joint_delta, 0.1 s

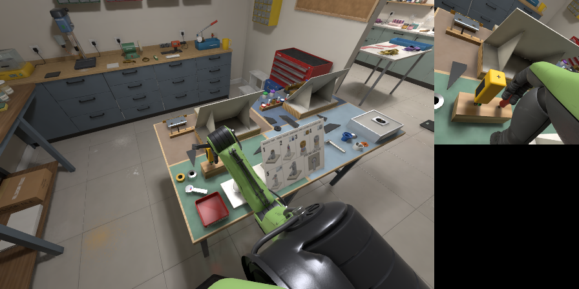R joints 15 20 118 -102 34, 506 -296 262, 1 0 -100, 83 -56 0, 54, tips 15 12 124, 24 81 126, 7 82 126, -10 41 66. Torso joints 887. Base. Head -33 46. Camera 117 -45 804, 58 -38 -72, -55 -84 0

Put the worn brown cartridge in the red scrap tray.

R459551523472602501t500500500i500499499r500500499 E501500
